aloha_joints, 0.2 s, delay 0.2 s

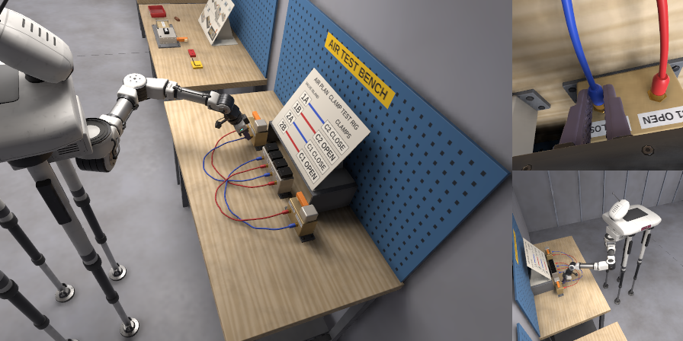R joints -62 97 94 98 -80 -59 -34, 864 105 918, 51 -7 -86, 12 99 0, 14. Torso joints 611. Base. Camera 298 -894 1880, 38 59 -72, 89 -44 11
[-1.083, 1.692, 1.634, 1.710, -1.396, -1.027, -0.591, 0.13, 0.611, 0.000, 0.000, 0.000]

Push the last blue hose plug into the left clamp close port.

[-1.062, 1.681, 1.633, 1.679, -1.378, -1.010, -0.585, 0.00, 0.611, 0.000, 0.000, 0.000]
